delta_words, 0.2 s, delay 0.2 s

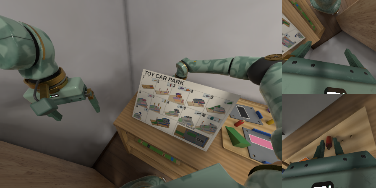R 240 479 463, 1 100 -1, -71 1 71, 29. L -209 269 171, 1 100 -1, -97 1 -26, 110. Base. Head -15 47. Camera 532, 0 73 69, 100 0 0

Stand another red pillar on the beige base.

R right 9 up 36 near 2 cw 2 L right 0 B500500500
